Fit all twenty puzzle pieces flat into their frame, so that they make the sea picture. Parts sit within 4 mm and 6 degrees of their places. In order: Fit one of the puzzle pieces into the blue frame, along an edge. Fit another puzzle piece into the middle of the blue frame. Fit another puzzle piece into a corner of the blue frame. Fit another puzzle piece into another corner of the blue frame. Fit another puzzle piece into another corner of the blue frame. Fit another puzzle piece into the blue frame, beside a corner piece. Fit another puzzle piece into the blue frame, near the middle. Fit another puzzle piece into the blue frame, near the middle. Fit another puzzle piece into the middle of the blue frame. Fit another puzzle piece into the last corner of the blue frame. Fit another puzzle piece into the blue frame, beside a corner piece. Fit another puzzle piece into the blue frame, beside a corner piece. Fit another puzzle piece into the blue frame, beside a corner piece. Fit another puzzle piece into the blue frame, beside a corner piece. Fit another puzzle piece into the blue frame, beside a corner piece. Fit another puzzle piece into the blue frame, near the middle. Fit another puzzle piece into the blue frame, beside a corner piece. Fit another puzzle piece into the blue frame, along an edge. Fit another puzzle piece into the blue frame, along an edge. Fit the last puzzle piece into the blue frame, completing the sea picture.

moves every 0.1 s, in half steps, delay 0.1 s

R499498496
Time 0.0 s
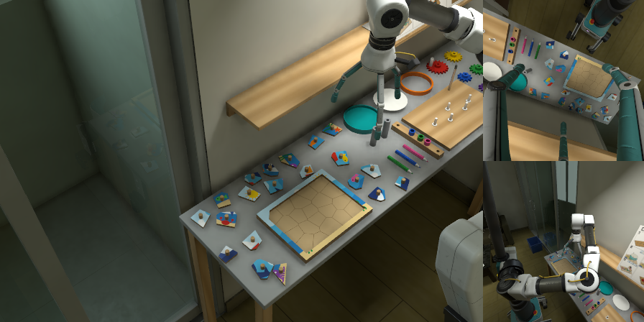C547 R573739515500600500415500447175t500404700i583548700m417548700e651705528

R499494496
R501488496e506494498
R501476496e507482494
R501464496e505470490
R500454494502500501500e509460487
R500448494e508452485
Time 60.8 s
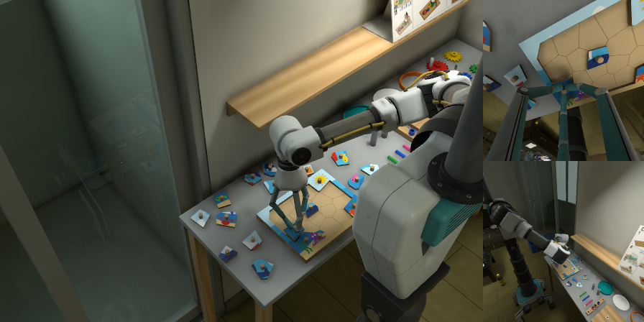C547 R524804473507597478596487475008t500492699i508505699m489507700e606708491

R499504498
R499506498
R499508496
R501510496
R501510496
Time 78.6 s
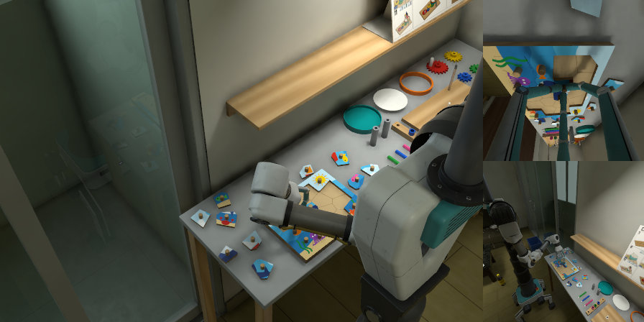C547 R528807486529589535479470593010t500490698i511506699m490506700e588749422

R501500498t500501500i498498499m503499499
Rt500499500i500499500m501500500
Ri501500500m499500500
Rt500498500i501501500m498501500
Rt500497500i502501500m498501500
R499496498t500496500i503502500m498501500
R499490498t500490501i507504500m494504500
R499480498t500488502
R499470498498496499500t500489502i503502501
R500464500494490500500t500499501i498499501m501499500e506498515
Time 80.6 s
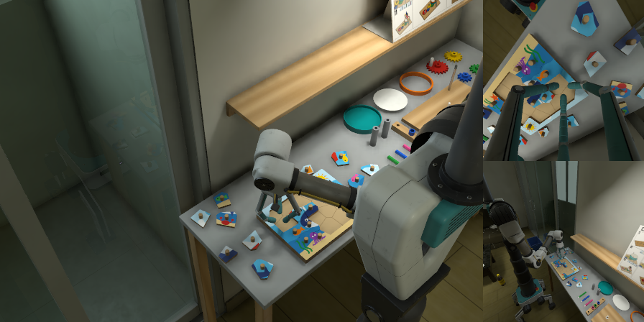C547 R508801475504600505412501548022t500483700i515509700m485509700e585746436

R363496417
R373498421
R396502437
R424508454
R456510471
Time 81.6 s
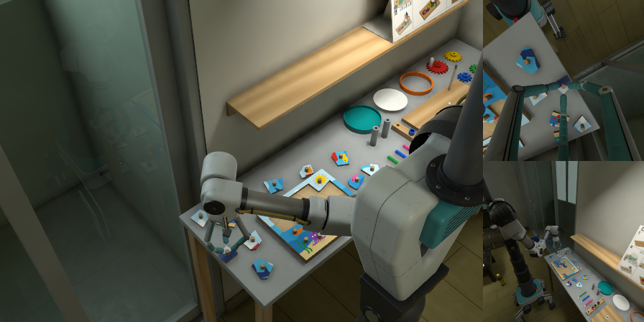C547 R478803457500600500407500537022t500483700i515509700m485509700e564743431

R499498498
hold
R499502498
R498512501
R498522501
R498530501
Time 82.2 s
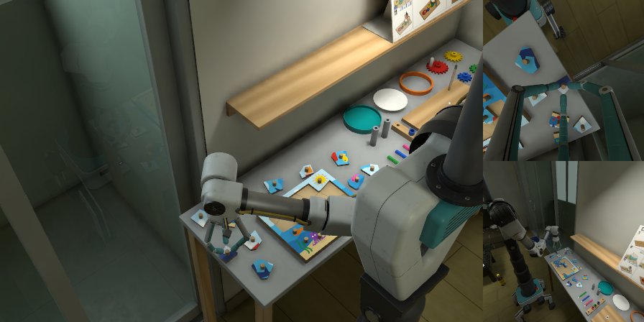C547 R478805457500600500407500537022t500483700i515509700m485509700e564742431

R500530500t500505500i496497500m505497500
R499526498
R501516498t500505500i495497500m505497500
R499508498t500505500i495498500m505497500
Rt500505500i495498500m505497500
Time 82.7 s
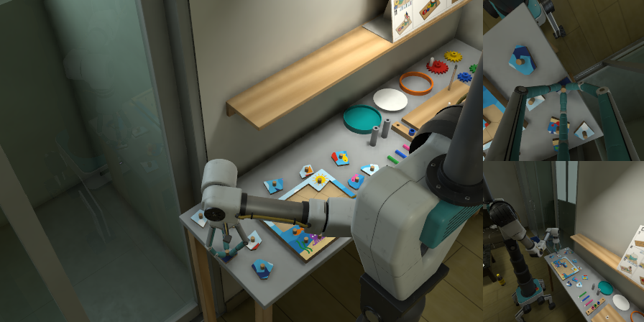C547 R478810458500600500407500537010t500489700i510506700m490506700e565743431

Rt500502499i497499499m503498499
R499492498t500506497i492495496m508496496
R499478498t500510496i487492494m513493494
R501456498500496500500t500511496i486491494m514492494e501498512
R504438499500492500500m514492494
R516438504500478500500
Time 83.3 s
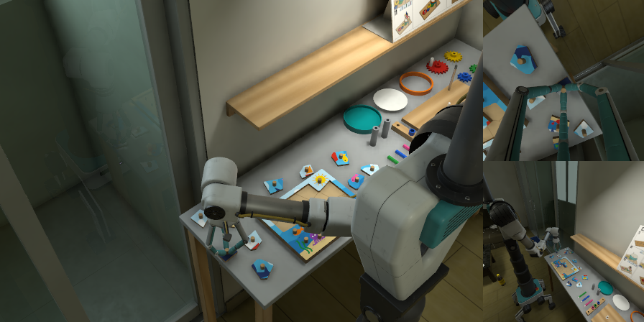C547 R478806458500600500407500537007t500490699i509505699m492505700e565742432

R532454509500458500500
R551472518500432500500
R567488524500408500500
R577494529500392500500
R582498530499384498500
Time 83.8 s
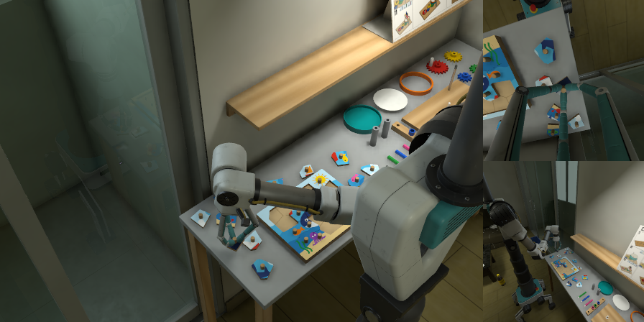C547 R486799461500600500400500496007t500490699i509505699m492505699e576743443

R584498532499382498500
R584498532499380498500
R586498531500380500500
R586498531500380500500
R586498531498380499500
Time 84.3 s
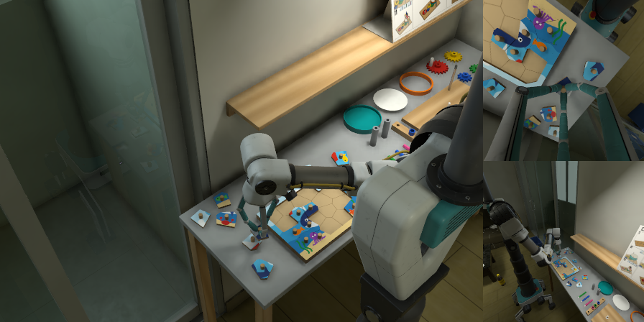C547 R504799468500600501437500422007t500490699i509505699m492505699e596736462

R584498532498380499500
R584498532499380498500
R586498531500380500500
R586496529500380500500
R586496531498382501500
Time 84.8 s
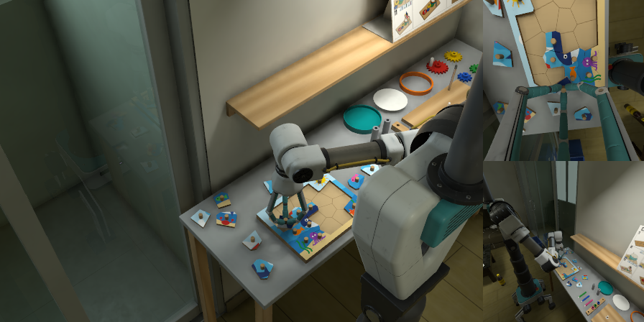C547 R521799476500600501517501402007t500490699i509505699m492505699e615723477

R584498530498384499500
R580498531499388498500m513491494
R568504526500402500500
R554514520500422500500
R534522511498448501500
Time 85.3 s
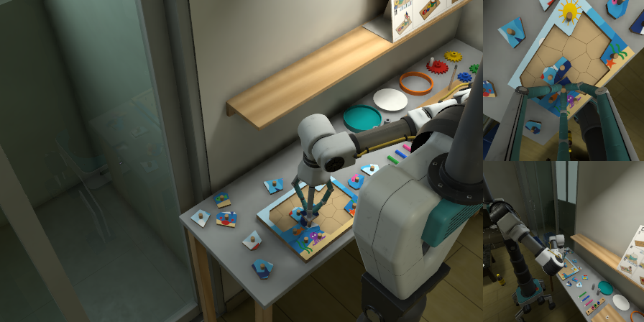C547 R538799482500600500582500442007t500490699i509505699m492505699e628709484

R518524505500472500500
R506520500500488500500
hold
hold
hold
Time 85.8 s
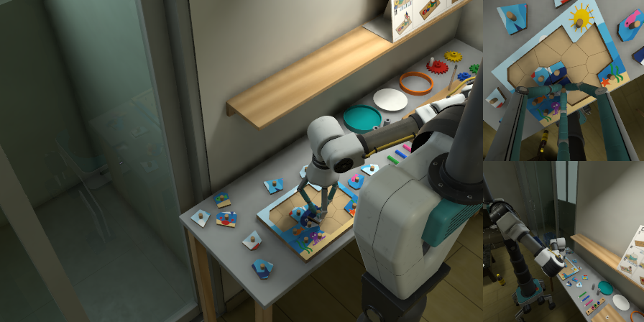C547 R541804483500600500591500458007t500490699i509505699m492505699e629708484

hold
R500500500502502499500
R500500500501504498500
R500502500
R500504500
R500506500502500499500
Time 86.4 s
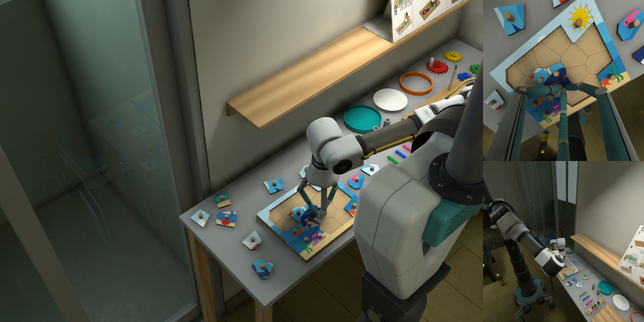C547 R541804484501600500590499456007t500490699i509505699m492505699e629709484

R501508498
R499510496
R499510496
R498508499
R498506499
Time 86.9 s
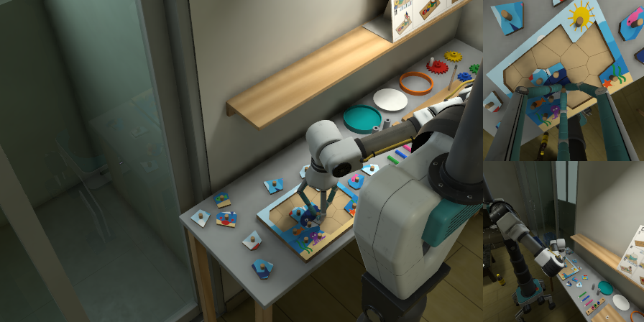C547 R541807484501600501590499456007t500490699i509505699m492505699e628710484

hold
hold
Ri486491494m512490494
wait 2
R499500496t500505498i493496497m507495497
Rt500501500i500500501m500501500
Rt500499500i501501500m499501500
R499500498t500498500i501501500m499501500
Rt500498500i501501499m498501500
R499496498t500497500i502501500m498501500
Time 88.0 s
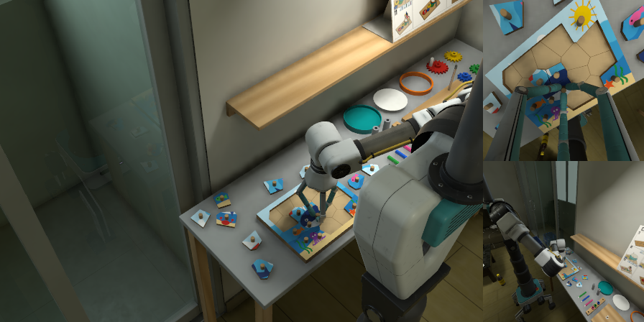C547 R541808484501600501590499456011t500488699i510506700m490506700e628710484

R499488498t500494500i506503500m494503500e507500496
R499480498
R499470504500504500500
R500466513502512501500
R497470540507532502500
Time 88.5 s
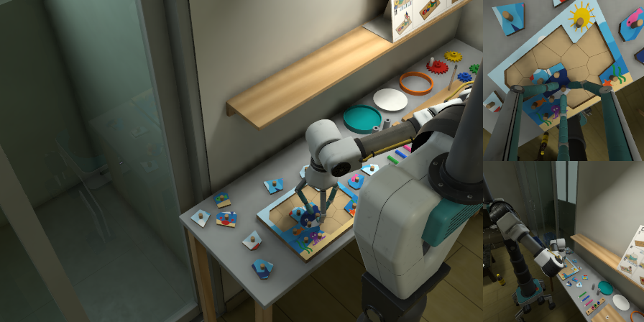C547 R541805484501600501590500456024t500482699i516509700m484509700e629710484

R497480568511552503500
R496490599515576508500
R494494623518594511500
R492498638520604517500
R494498642520606519500
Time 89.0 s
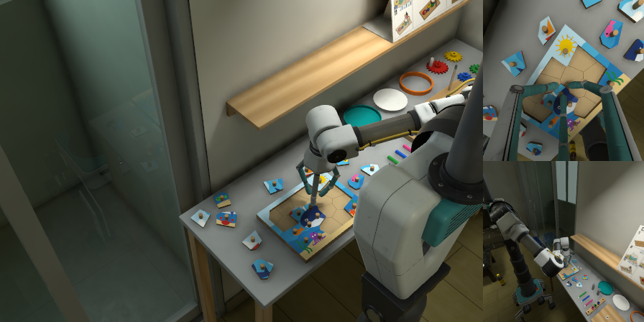C547 R540802503498600509560508421024t500482699i516509700m484509700e629710483

R494502629518596520500
R494504608516582518500
R497506576510556514500
R498504544507534510500
R499502519506516505500
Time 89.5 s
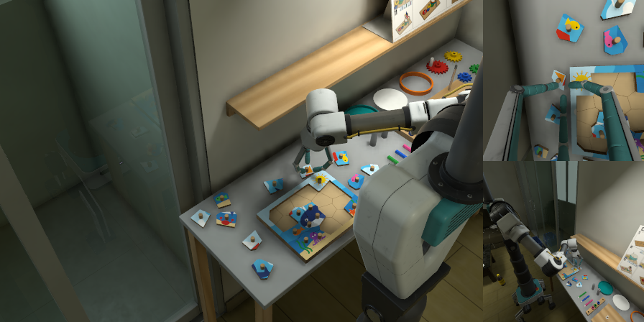C547 R538803527496598521504521402024t500482699i516509700m484509700e626713482

hold
hold
R499498498
R499498498500500500500
hold
hold
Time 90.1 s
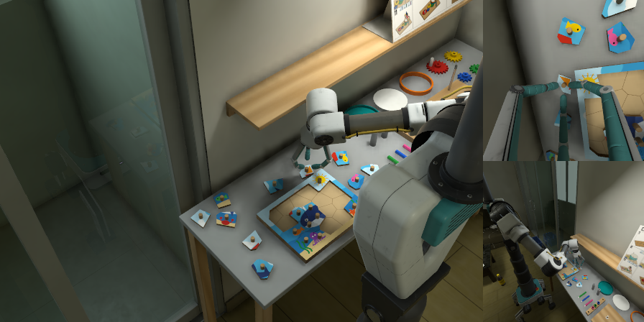C547 R538803529495597523499523403024t500482699i516509700m484509700e626714481

R498508501
R499518502t500502500i497499500m503498500
R499528502t500504500i495497500m505497500
R499532502t500504500
R498530501t500504500i495497500m505497500
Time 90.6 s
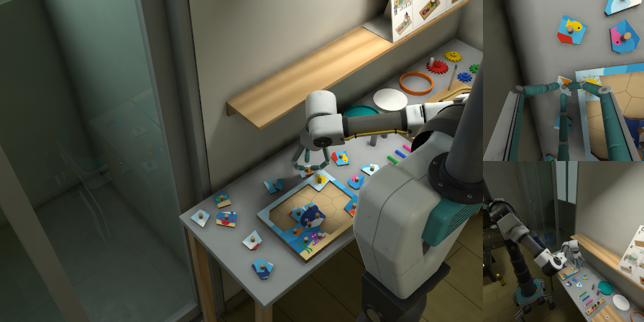C547 R538807530495597523499523403016t500485699i512507700m488507700e624715481

R498524501t500504500i495497500m505497500
Rt500504500i495497500m505497500
Rt500501500i498499499m502499499
Rt500504498i493496497m507496497
R501498498t500508497i488494495m512494495
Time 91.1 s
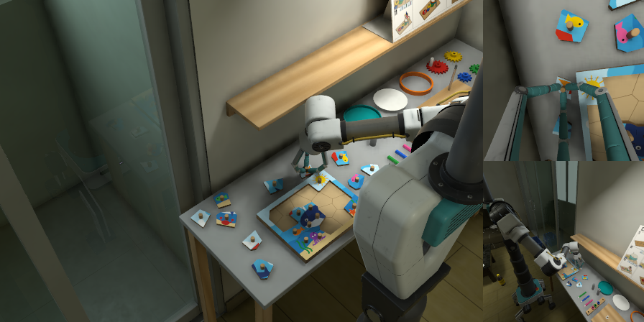C547 R538810530495597523499523403009t500488699i509505700m491505700e623716480

R501484498t500510496i487493494m514493494
R500466494i487493495
R497442488
R492430479500496500500
R478440461499490498500
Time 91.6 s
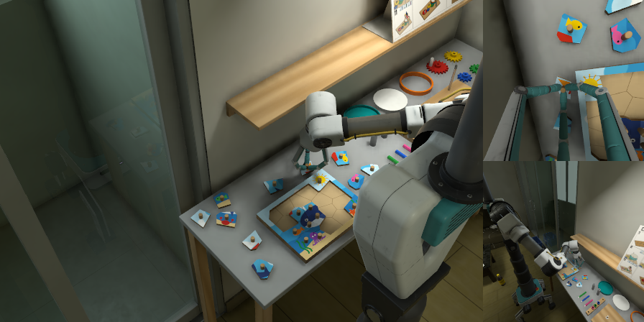C547 R537803529495597523499523403007t500489698i508505699m492505699e625714482

R463460438498484499500
R446478409497476497500
R432488391495470497500
R424494376495466497500
R421496373493466498500
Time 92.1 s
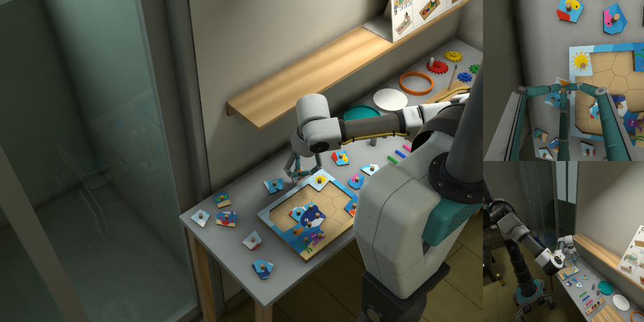C547 R527798511493598520516521403007t500489698i508505699m492505699e621716481

R424498374493466498500
R428500383493470498500
R443510406495476497500
R456520429496482499500
R475526457498488499500
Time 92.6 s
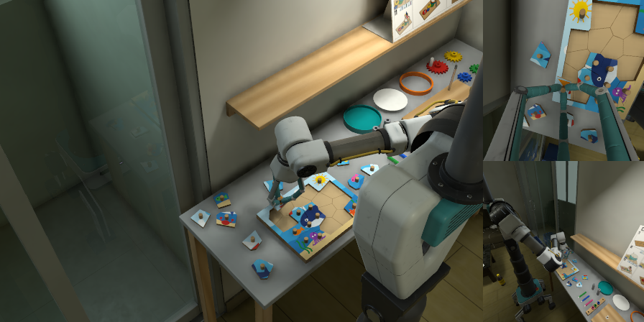C547 R513800489491599514535516408007t500489698i508505699m492505699e610722479

R487526479
R498518492
R499508496
R499502498501500502500
hold
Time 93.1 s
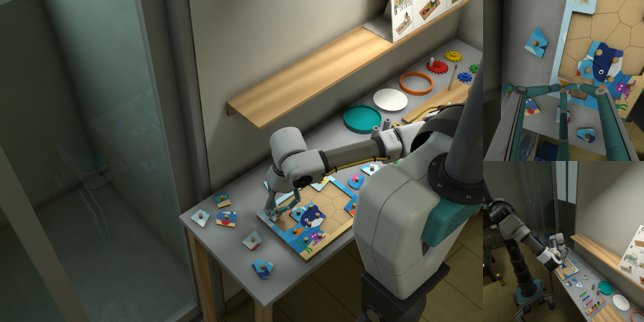C547 R512804486491599513538516409007t500489698i508505699m492505699e609723477

R499498498
hold
hold
R500500500497496497500
R501500502494494493500
R501502502
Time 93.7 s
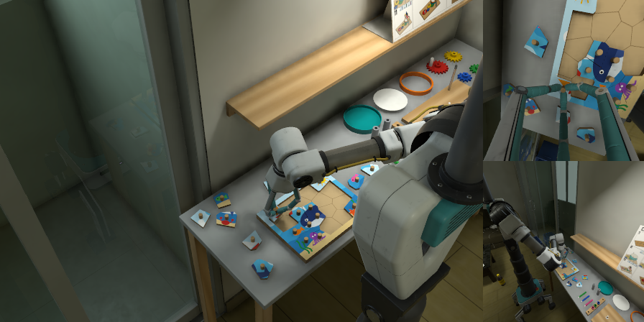C547 R512804487492599512540514409007t500489698i508505699m492505699e608723478

R500504500e494502500
R499508498499498498500e498506494
R499508496
R499510496
R499510498
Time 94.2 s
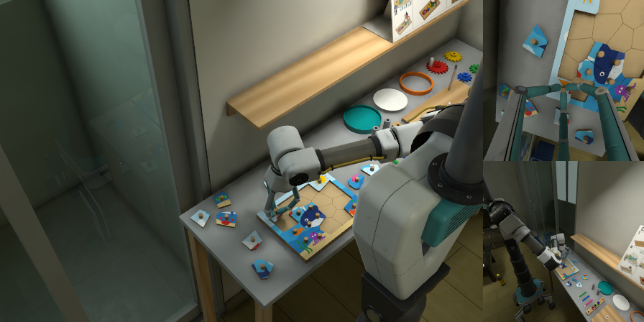C547 R512806487493599510541512410007t500489698i508505699m492505699e607724477

R499510498
R498506499
Rt500507498i486493495m513492495
hold
R499500498
hold
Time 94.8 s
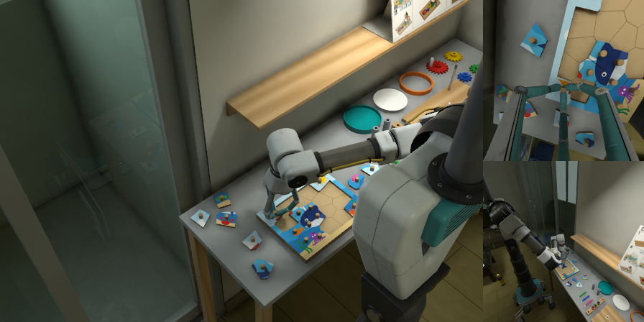C547 R511807487493599510541512410007t500489699i508505699m492504699e607724477

hold
Rt500504499i493497498m507496498
Rt500501500i500500501m500500501
Rt500499500i501500500m499500500
Rt500498500i501501500m499501500
Rt500498499i502501499m499501499
R499498498t500497500i503502500m498501500
R499490498t500495501i507504500m493504500
R499482496t500497501i507504500m493505500
R493470498500502500500m495503500
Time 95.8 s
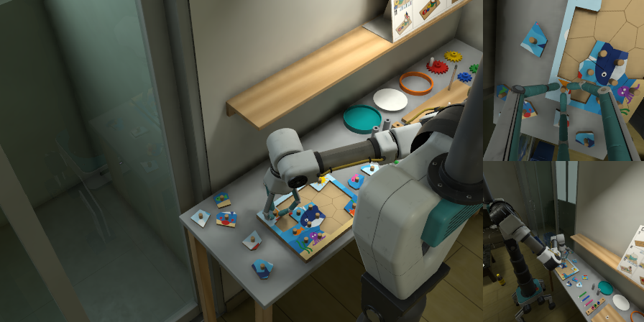C547 R511807487493599510541512410023t500483699i516509699m485509700e607724477

R485466498498504501500t500499500i501500500m499500500
R460470499498510499500i499499500m501499500
R434480501496518499500
R401488502493526498500i499500500
R378494504491532498500
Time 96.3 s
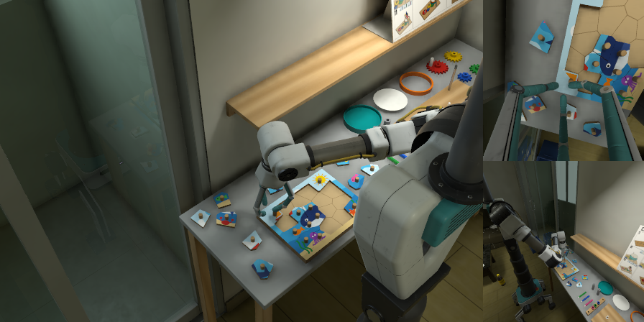C547 R502802487494599509533510406024t500482699i516509699m484509700e597725477

R365496502491536496500
R359496504491538496500
R357496504493538496500
R362496505493538498500
R375500501495534497500
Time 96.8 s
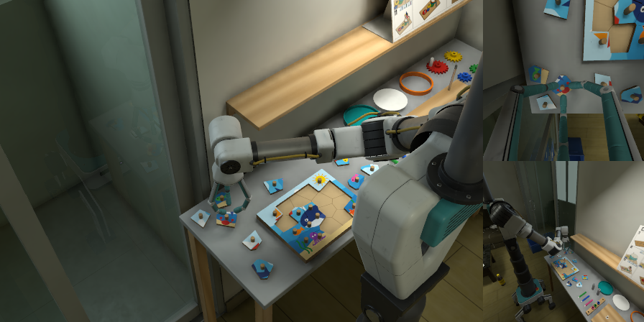C547 R474802488499600502508502400024t500482699i516509699m484509700e565723471

R396504501496528499500
R427506501498520499500
R456504500
R481502499500506500500
R493500498
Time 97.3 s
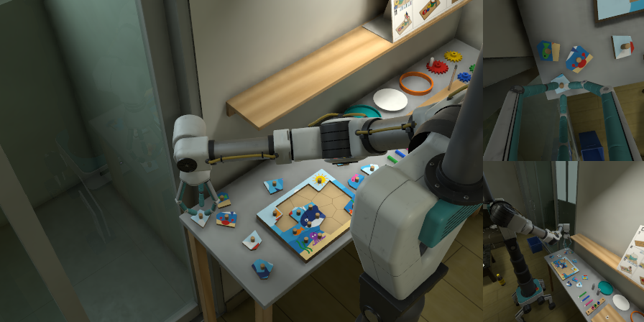C547 R459803488501600500494500400024t500482699i516509699m484509700e547717465

hold
hold
hold
R500508500
R501516502
R501526502
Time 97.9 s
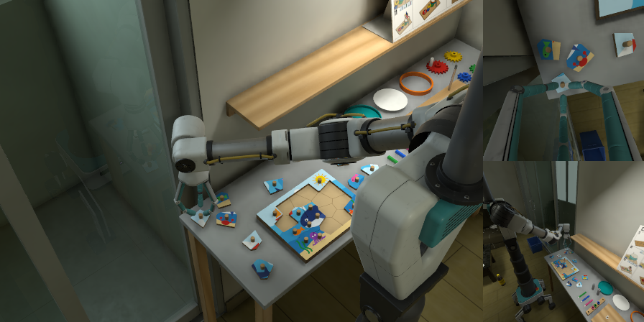C547 R459805489500600500493500400024t500482699i516509699m484509700e546716464

R500530500t500503500i498499500m503499500
R499528498t500505500i496498500m505498500
R499522496i496498500m505497500
Rt500505500i496498500m504497500
Rt500505500i496498500m504497500
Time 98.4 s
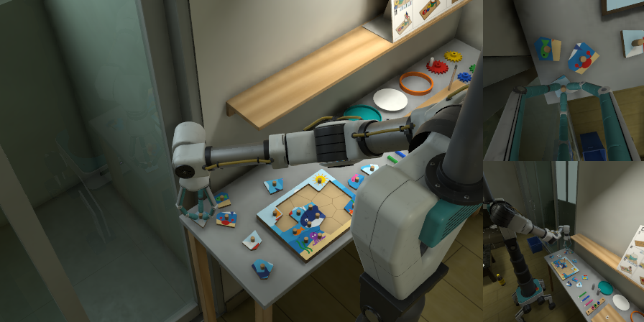C547 R459810489500600500493500400013t500487699i512507699m489506700e544717462

Rt500505500i496498500m505497500
R499496498t500500499i500499500m501500500
R499484498t500504498i495497498m505497497
R501466498t500508497i490494496m510494495
R505446496501504502500t500511496i486492494m514492494
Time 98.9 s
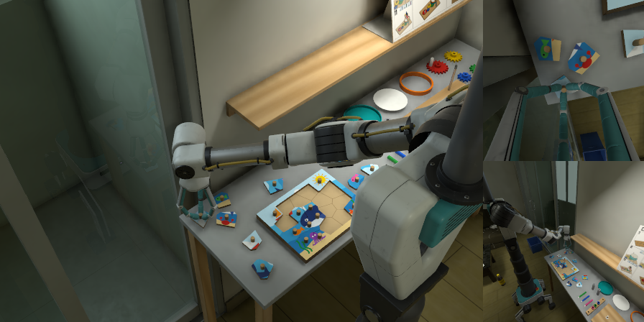C547 R458808489500600500493500400008t500490699i510506699m492505699e545717463

R516436491500508500500
R541446482500524500500
R567462474500540500500t500509497
R601480466500558500500
R625490463500572500500
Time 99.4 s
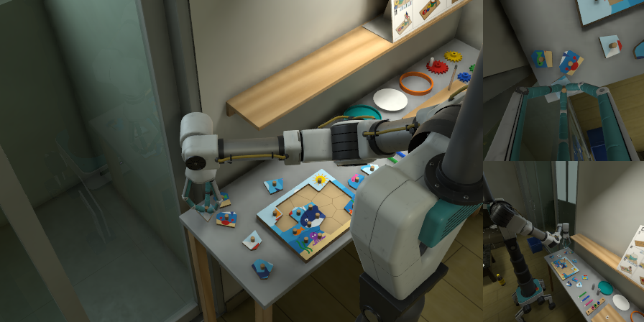C547 R468799486499600500474500403007t500491698i510506699m492505699e558723467

R641496469499580498500
R648498478499584498500
R650498492499584498500
R650498506499586498500
R647498524499586498500
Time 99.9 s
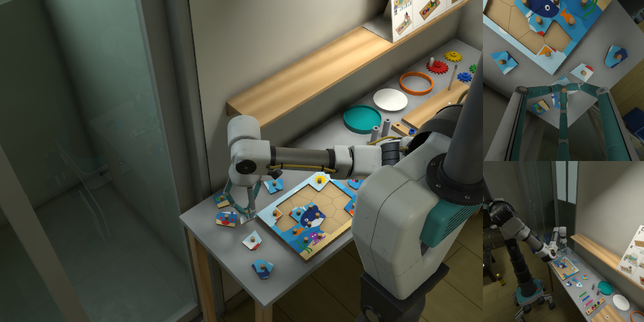C547 R498799483499600500425499434007t500491698i510506699m492505699e587736461

R643498539499586498500e610524464
R636498558499584498500e595516468
R630498572499584498500
R617498585499582498500
R601500589501576498500
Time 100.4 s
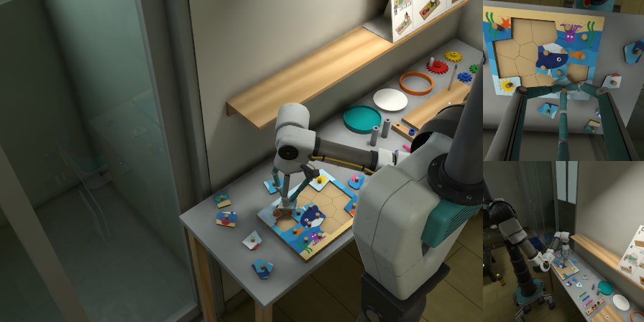C547 R525799495499600500401499489007t500491698i510506699m492505699e607739455

R575510578501562498500i486492494
R552520558501546498500
R529524533
R513522515500514500500
R506516505
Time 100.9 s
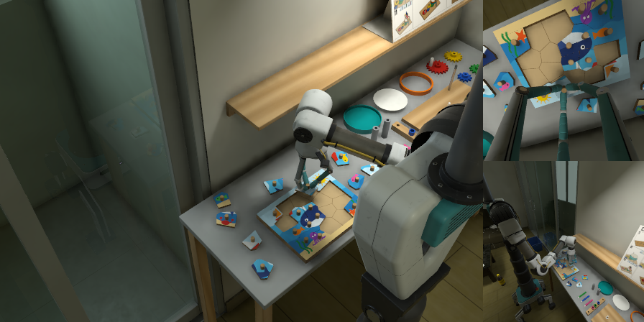C547 R536803507500600500402500520007t500491698i509506699m492504699e611739454

R500508500502502499500
hold
R499498496
hold
hold
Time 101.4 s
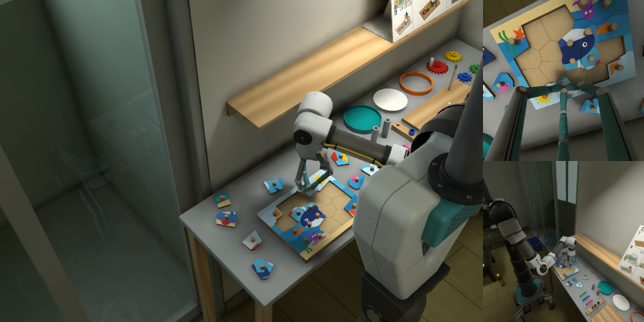C547 R537804507500600500402500521007t500491698i509506699m492504699e611739454

R502500499499498504500
R502502501498498509500
hold
R502504499
R499504498
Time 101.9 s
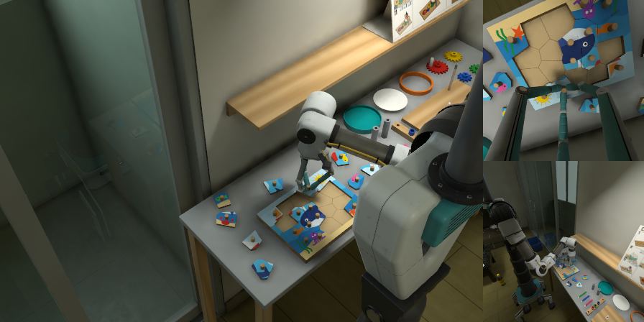C547 R537805508497600499402497520007t500491698i509506699m492504699e612739453

R499508498
R499510498t500508498i485492494m514494495
R500510500
R500508500
R500506500
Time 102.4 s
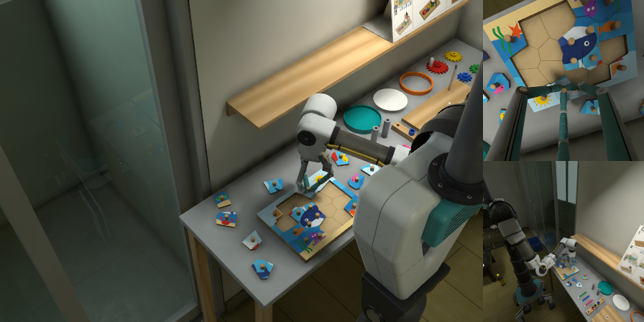C547 R537807508496600499402497520007t500491699i509506699m492505699e612739453

hold
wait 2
R499500498t500504499i493496497m507497498
R499502498t500499500i500500501m500500501
Ri501500500m499500500
R499500498t500498500i501501500m499501500
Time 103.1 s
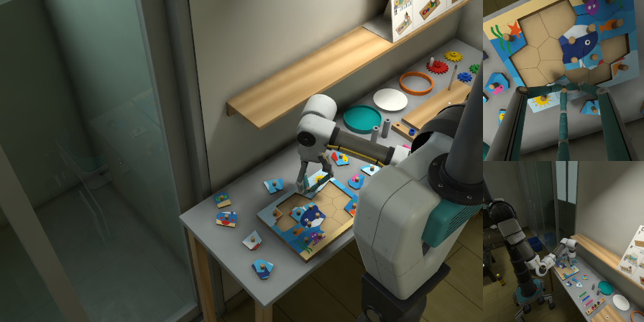C547 R537808508496600499402497520010t500489699i511507700m491505700e612739453

Rt500498500i501501499m498501499
R499496498t500497500i502501500m497502500
R499488498t500495500i504502500m494504500
R499478498t500495500m495503500
R496468499502500501500i502501500
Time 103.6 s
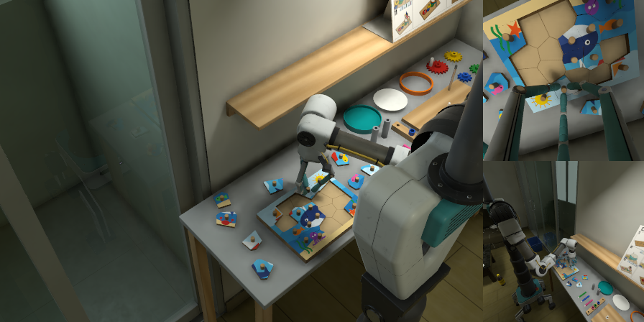C547 R537807508496600499402497520021t500484699i515509699m485509699e612739453

R489464499504498501500t500497500i502501500m498501500
R470468503511498503500
R448478507520496505500
R424488512529496506500
R408496514534494509500
